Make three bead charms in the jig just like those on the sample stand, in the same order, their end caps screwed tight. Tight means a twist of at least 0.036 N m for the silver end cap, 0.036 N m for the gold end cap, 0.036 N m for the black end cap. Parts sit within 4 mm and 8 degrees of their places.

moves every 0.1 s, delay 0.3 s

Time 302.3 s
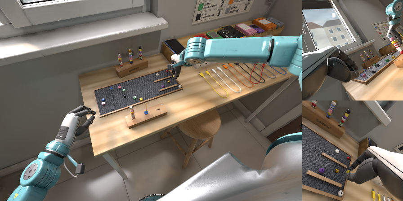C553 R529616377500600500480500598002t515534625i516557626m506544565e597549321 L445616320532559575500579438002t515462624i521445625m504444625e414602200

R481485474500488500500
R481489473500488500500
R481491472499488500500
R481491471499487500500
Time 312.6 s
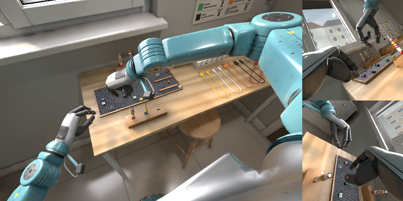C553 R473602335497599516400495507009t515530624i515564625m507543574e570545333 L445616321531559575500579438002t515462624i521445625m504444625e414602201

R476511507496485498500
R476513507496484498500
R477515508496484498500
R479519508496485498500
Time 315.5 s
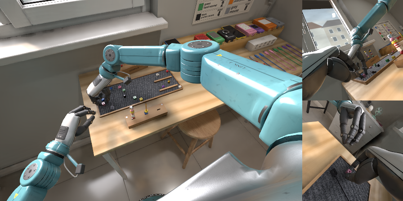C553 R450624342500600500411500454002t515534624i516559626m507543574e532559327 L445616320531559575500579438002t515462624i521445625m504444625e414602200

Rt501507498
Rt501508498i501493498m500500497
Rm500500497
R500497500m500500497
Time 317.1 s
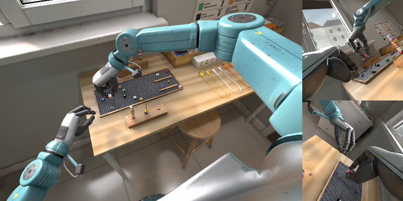C553 R463606338500600501403500477001t515536624i516558625m507544563e553546334 L446615320532559575500579438002t515462624i521445625m504444625e414602200

R525491492499516500500e528488496
R525493492500516500500
R525495491500515500500
R527496490499516500500
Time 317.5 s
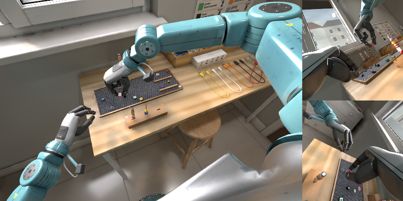C553 R474600335499600500400499499001t515536624i516558625m507545563e568541334 L446615320532559575500579438002t515462624i521445625m504444625e414602200

R530497491499516500500
R530498491500514500500
R527501491500512500500
R521502492500509500500
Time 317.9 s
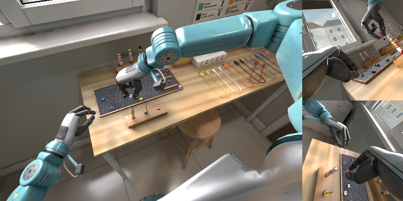C553 R485598331499600501402499522001t515536624i516558625m507545563e579538331 L446615320532559575500579438002t515462624i521445625m504444625e414602200

R515502495500506500500
R508502497500504500500
R503505499
R501506500499500499500
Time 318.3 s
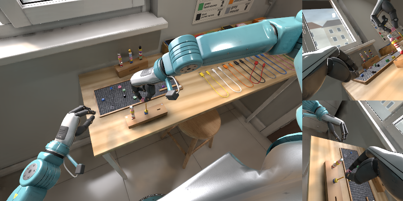C553 R495598328498600501407498537001t515536624i516558625m507545563e590539326 L446615320532559575500579438002t515462624i521445625m504444625e414602200

R500506501
R499504500
R499503500
hold
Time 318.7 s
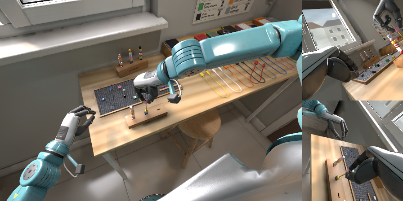C553 R497600328499600501408498539001t515536624i516558625m507545563e592540325 L446615320532559575500579438002t515462624i521445625m504444625e414602200

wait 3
R501501500
R501503501
R501504501
R500503501
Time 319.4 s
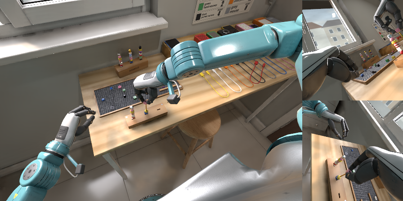C553 R496601328499600500408499539001t515536624i516558625m507545563e591541326 L446615320531559575500579438002t515462624i521445625m504444625e414602200

R500503500
R500504499
R499504500
R499503500
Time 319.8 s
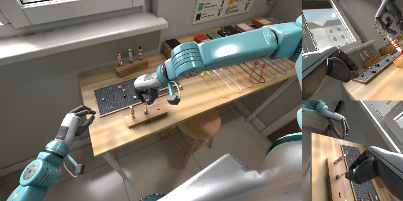C553 R497602328499600500408499539001t515536624i516558625m507545563e591541325 L446615320531559575500579438002t515462624i521445625m504444625e414602200

hold
hold
hold
Rt500503499i500496499
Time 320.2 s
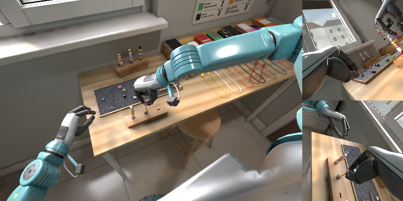C553 R496604328499600500408499539001t515536624i516558625m507545563e591542326 L446615320531559575500579438002t515462624i521445625m504444625e414602200

Rt499500500i500499500
Rt500499500i500501500
Rt500498500i500502500
Rt501498500i500502500
Rt500497500i499503500
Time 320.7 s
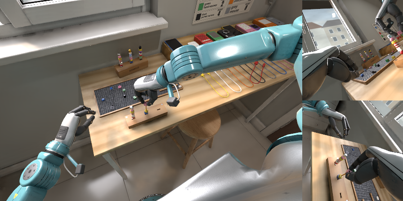C553 R496604328499600500408499539002t515535624i516559626m507545563e591542325 L446615320531559575500579438002t515462624i521445625m504444625e414602200

Rt500496500i499504500m500500503
Rm500499504
Rm499499508
hold
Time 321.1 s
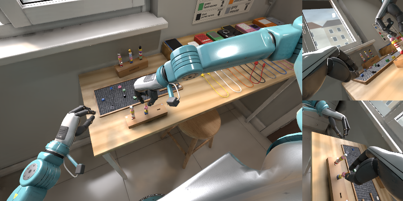C553 R496604328499600500408499539006t515532624i516561626m507545563e591542325 L446615320532559575500579438002t515462624i521445625m504444625e414602200

hold
Rm500500502
Rm500500502
Rm500500502
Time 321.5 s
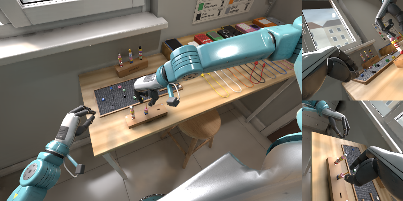C553 R496604328499600500408499539009t515530624i515564626m506543569e591542325 L446615320532559575500579438002t515462624i521445625m504444625e414602200

Rm500500502
R500499500m500501502
R499494500
R497489502
R489491509500499500500e490492506
R480495517500498500500
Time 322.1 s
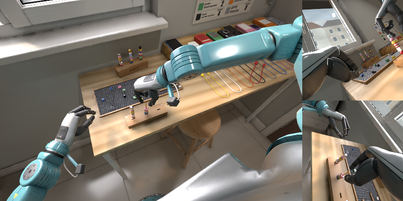C553 R496604328499600500408499539010t515529624i515565626m506543574e591542325 L446615320532559575500579438002t515462624i521445625m504444625e414602200

R473499522500497500500
R470501523500496500500
R469502524501496500500
R470502525501496500500
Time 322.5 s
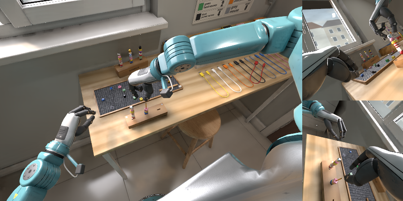C553 R491601333499600500407499537010t515529624i515565626m506544574e587539328 L445615320531559575500579438002t515462624i521445625m504444625e413602200

R470503525500496500500
R470504525500496500500e467499507
R470507525501497500500
R470509525501497500500
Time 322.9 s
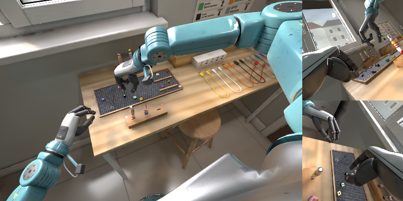C553 R478601343500600500405500532010t515529624i515565626m506544574e574540332 L446615320531559575500579438002t515462624i521445625m504444625e413602200

R472513524500497500500
R475516523500497500500
R477522521501497500500
R479527518501497501500
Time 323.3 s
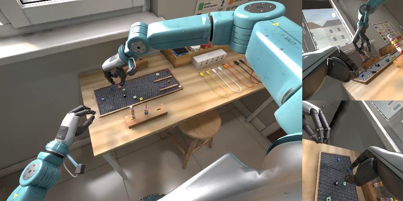C553 R466604353500600500404500527010t515529624i515565626m506544574e560541334 L446615320531559575500579438002t515462624i521445625m504444625e413601200

R485530513
R492529509501499500500
R497522504e490510495
R500515501
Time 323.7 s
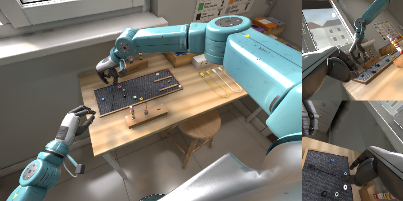C553 R456614361500600500403500522010t515529624i515565626m506544574e547548333 L446615320531559575500578438002t515462624i521445625m504444625e413601200

R501507500
hold
R500500500
hold
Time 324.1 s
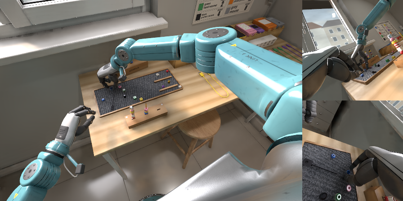C553 R455623363500600501402500522010t515529624i515565626m506544574e541553331 L446616320531559575500579438002t515462624i521445625m504444625e414602201

hold
R499501499
hold
R499502499
hold
R500501500t500504501i501493500
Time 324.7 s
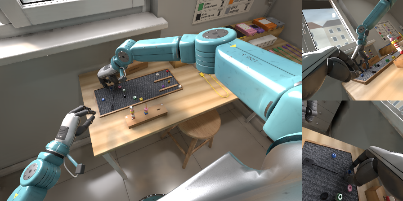C553 R455623362500600501402500522010t515529624i515565626m506544574e541554331 L446616320532559575500579438002t515462624i521445625m504444625e414602200

hold
Rt500505500i501493500
Rt500506500i501493500
Rt500503499i500497499
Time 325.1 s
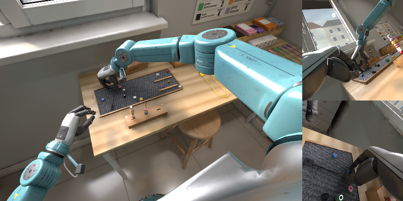C553 R455624362500600501402500522007t515531625i515561626m506544574e541554331 L446616320532559575500579438002t515462624i521445625m504444625e414602200

Rt500506498i501493497m500500498
Rt501507497i502491496m500500497
Rt501512497i502490496m500500497
Rm500500497
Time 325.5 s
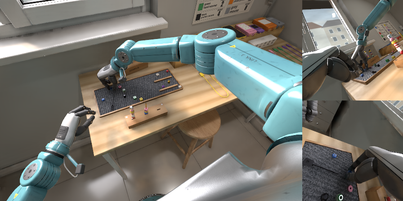C553 R455623362500600501402500522003t515533625i516557627m506544574e541554331 L445616320531559575500579438002t515462624i521445625m504444625e414602201

Rt501511498m500500497
Rt501508499i501491498m500500497
Rt501507498i501492498m500500497
hold
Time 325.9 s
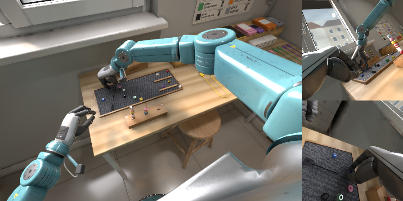C553 R455624362500600501402500522001t515535625i516557626m506544570e541554331 L445616320531559575500579438002t515462624i521445625m504444625e414602200

hold
R500498500m500500501
R500495500
R500491500
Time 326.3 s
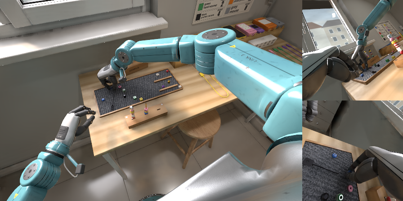C553 R455624362500600501402500522002t515534625i516557627m506544567e541554331 L445616320531559575500579438002t515462624i521445625m504444625e414602200

R500490500
R501491500
R501492500
hold
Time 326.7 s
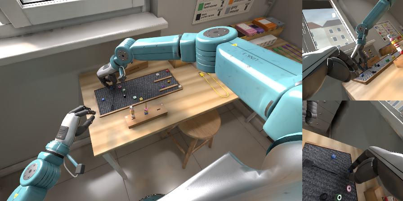C553 R455622362500600501402500522002t515534625i516557627m506544568e542553332 L445616320532559575500579438002t515462624i521445625m504444625e414602200

hold
hold
R503496498
R506490495
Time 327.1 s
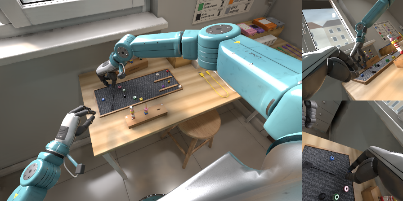C553 R455618362500600501402500522002t515534625i516557627m506544568e543551332 L445616320532559575500579438002t515462624i521445625m504444625e414602200

R510484492499501500500
R513480490499502500500
R517478487e524481505
R520478485500502500500
R522479482t502508498i501491497
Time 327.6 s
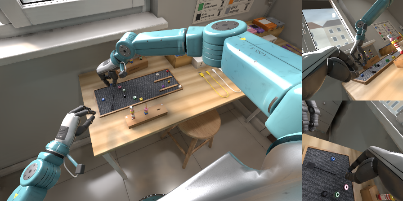C553 R457616361500600501402500522002t515534625i516557627m506544568e546549333 L445616320532559575500579438002t515462624i521445625m504444625e414602200

R522481480499502500500t502509498m500500499
R523485480499502500500t502510498i501490497
R524488480499503500500m500500498
R525491479m500500498
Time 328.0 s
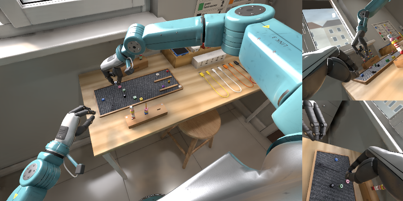C553 R465606354500600501403500525002t515534625i516557626m506544568e558541335 L446615320532559575500579438002t515462624i521445625m504444625e414602200

R526492479499503499500t501510497m500500498
R525494478499503499500e526494494
R525495477499503500500
R525496476500502500500t500509498
